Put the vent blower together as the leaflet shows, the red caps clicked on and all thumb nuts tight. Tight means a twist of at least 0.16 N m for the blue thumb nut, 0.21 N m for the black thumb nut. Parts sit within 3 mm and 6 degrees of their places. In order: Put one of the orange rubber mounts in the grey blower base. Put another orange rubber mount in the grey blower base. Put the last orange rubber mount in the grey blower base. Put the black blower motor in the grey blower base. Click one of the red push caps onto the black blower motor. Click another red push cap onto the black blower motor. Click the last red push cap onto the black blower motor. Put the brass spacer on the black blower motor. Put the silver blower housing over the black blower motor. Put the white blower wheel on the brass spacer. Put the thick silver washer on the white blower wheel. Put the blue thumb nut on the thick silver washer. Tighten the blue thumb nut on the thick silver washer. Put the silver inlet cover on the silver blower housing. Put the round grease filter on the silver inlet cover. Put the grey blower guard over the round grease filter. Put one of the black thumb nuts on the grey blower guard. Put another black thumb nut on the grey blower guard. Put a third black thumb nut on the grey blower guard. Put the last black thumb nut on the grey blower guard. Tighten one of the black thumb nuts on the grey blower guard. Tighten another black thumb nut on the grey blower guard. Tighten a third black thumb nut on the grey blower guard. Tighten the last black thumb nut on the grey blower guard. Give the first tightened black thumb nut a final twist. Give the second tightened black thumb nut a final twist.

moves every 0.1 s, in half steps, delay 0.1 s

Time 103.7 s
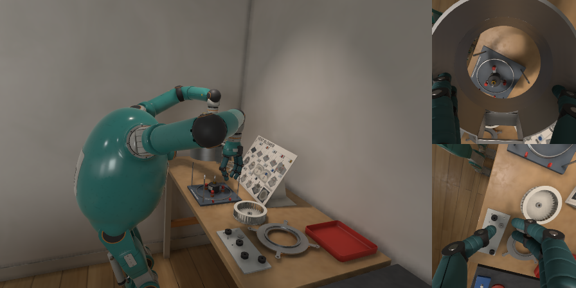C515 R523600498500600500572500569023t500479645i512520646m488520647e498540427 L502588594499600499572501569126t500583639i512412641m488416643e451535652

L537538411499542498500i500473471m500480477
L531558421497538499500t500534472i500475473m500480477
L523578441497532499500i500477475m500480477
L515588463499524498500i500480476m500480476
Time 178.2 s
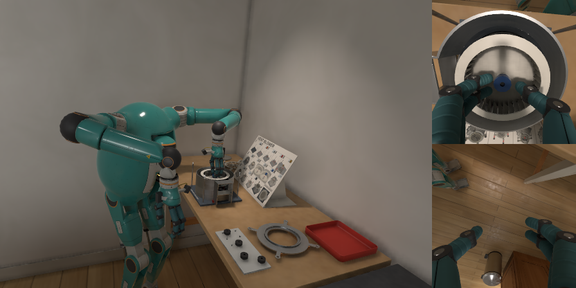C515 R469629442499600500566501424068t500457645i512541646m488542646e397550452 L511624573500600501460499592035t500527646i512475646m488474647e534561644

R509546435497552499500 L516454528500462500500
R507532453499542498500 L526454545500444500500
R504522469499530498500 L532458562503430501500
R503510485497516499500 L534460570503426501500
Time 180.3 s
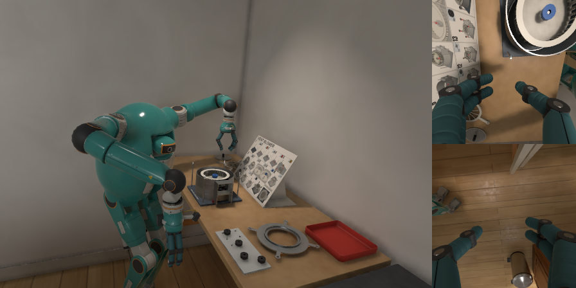C515 R478639428500600498535498406068t500457645i512541646m488542646e411557447 L523601614499600501405500470035t500527646i512475646m488475647e505544686

B503477552
B504473559
B505471565
B506469571
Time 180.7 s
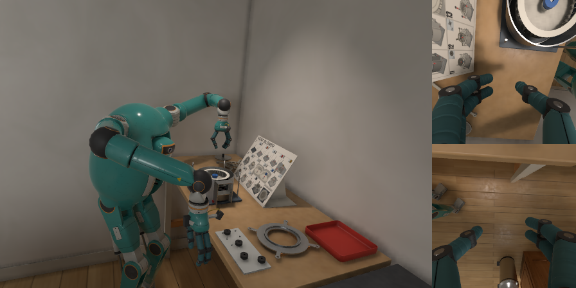C515 R500639430500600498550498414068t500457645i512541646m488542646e433557438 L514601621499600501411500454035t500527646i512475646m488475647e483544690

B506467575
B506466578
B506466579
B506466578
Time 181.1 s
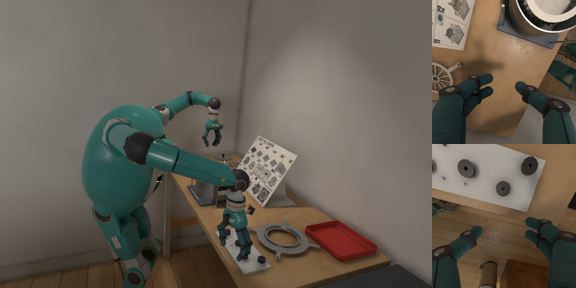C515 R530639440500600498569499428068t500457645i512541646m488542646e463557432 L499601629499600501424500435035t500527646i512475646m488475647e452544688

B506466576
B506468574
B505470570
B505472564
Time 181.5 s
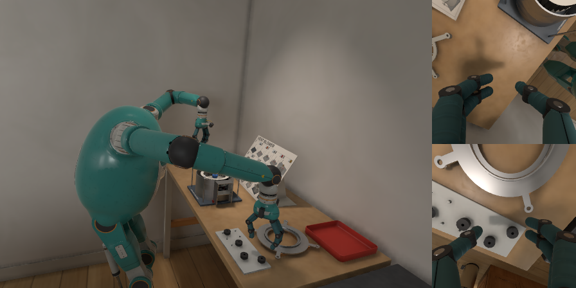C515 R554639454501600498582499443068t500457645i512541646m488542646e486558432 L485601633499600501439500421035t500527646i512475646m488475647e430544683

B504474558
B503478550
B503482542
B502486533
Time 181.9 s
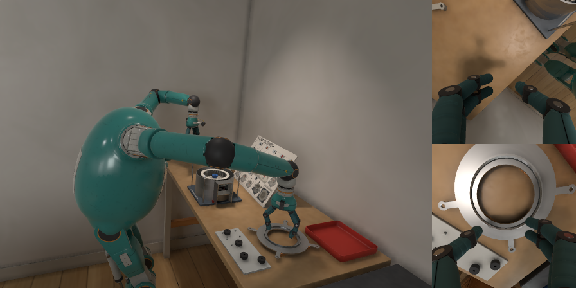C515 R572639470501600499591499459068t500457645i512541646m488542646e509558437 L472601633499600501454500411035t500527646i512475646m488475647e409544673

B501490523
B501494512
hold
hold
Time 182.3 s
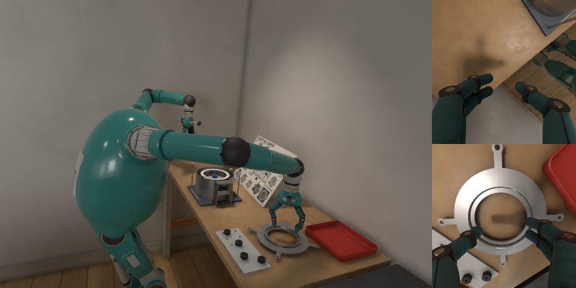C515 R579639478501600499594499466068t500457645i512541646m488542646e518557440 L467601633499600500461500408035t500527646i512475646m488475647e401544668

hold
hold
hold
hold
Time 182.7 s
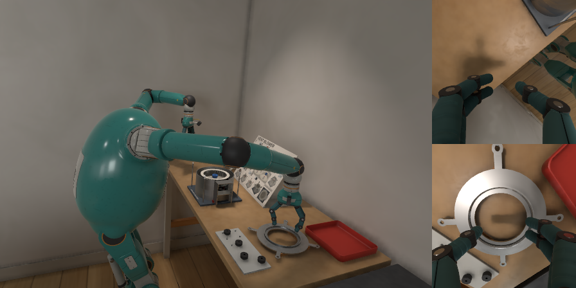C515 R578639478501600499594498466068t500457645i512541646m488542646e518557440 L467601634499600500461500408035t500527646i512475646m488475647e402544668

hold
hold
R496514500501502502500
R491532500499502503500
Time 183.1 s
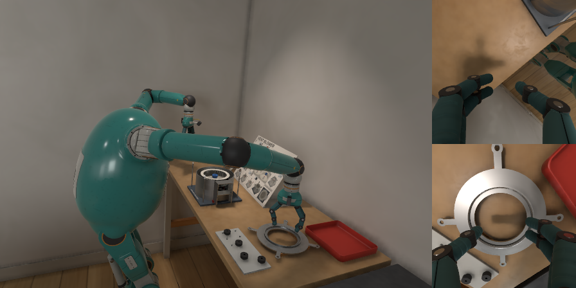C515 R578639478501600499594499466068t500457645i512541646m488542646e518557440 L467601633499600500461500408035t500527646i512475646m488475647e402544668

R493546499499502503500
R496548502
R498540501
R498528501t500496500i500504500m500504500
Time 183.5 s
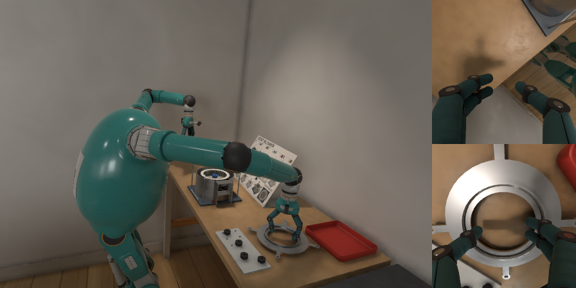C515 R577649478499600498593500464068t500457645i512541646m488542646e519562441 L467601633499600500461500408035t500527646i512475646m488475647e402544668

R500516500t500489500i500512500m500511500
hold
R500500500i500507500
Rt500494500i500507500m500506500
